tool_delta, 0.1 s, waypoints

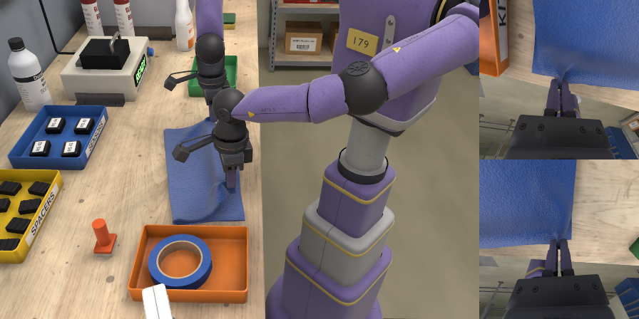R -64 565 833, 0 100 0, -21 0 98, 4. L -17 565 598, -1 100 0, -20 0 98, 4. Camera 631, 0 65 76, 100 0 0

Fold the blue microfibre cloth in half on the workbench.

R500501500500500500496 L500499500500500499496
